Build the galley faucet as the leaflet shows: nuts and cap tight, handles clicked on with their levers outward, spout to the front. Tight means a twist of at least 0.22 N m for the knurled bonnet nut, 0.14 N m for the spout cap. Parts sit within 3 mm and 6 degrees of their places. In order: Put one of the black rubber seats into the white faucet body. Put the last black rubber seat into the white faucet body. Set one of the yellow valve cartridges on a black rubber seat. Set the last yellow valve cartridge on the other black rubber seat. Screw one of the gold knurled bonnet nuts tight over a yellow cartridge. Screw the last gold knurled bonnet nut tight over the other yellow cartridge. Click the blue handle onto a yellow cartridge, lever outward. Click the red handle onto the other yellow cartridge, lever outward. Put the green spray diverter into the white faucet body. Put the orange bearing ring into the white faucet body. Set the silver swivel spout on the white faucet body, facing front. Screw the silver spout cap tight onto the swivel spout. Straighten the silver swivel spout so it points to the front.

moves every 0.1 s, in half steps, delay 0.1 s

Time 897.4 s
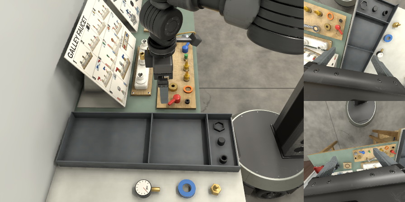C552 R567604482500600500500500400110e575529544 L499635368500600500500500400110e548558334

hold
B500500504
B501500516
B502500532
L500500493 B503500547
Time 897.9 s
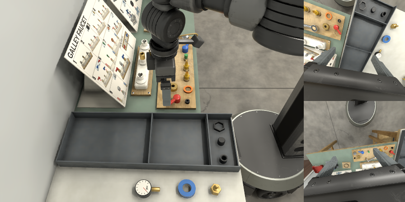C552 R565604480500600499503499400110e573529543 L501635364500600500503500400110e550558332

B503500558
R500498493 B504500566
R501498496 B504500569
L503500500 B504500568
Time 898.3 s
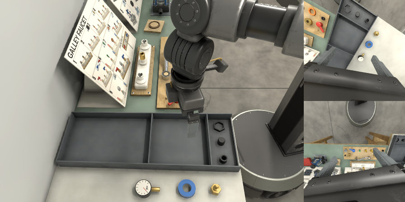C552 R556604462500600500521500402110e554529528 L514635337500600500522500402110e566558316

B504500563
B504500555
B503500544
L499498504 B502500531
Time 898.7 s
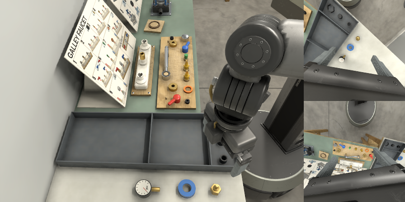C552 R550604444500600500539500408110e535529508 L532635313500600500539500408110e589559302

R501500506 L498498506 B501500515
L497498508
hold
hold
